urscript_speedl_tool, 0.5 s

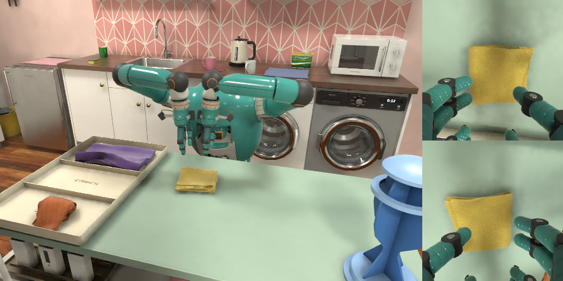R -90 473 1007, 7 100 1, 11 -2 99, 50, tips 0 -34 146, 12 33 146, -12 33 146. L -10 471 996, -7 100 -4, -11 -5 -99, 48, tips 0 33 146, 12 -32 147, -12 -32 147. Base. Camera 1408, 0 41 91, 100 -1 0

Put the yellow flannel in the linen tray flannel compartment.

speedl(in_tool([-0.007, 0.055, 0.039, 0.11, 0.02, 0.04]), a=5) # right
rq_move(144) # right
set_thumb([0.000, -0.003, 0.000]) # right
set_index([0.000, 0.004, 0.000]) # right
set_middle([0.000, 0.002, 0.000]) # right
speedl(in_tool([0.009, -0.057, 0.038, -0.04, 0.02, 0.04]), a=5) # left
rq_move(148) # left
set_thumb([0.000, 0.005, 0.000]) # left
set_index([0.000, -0.004, 0.000]) # left
set_middle([0.000, -0.004, 0.000]) # left
set_base([0.000, 0.000, 0.000])
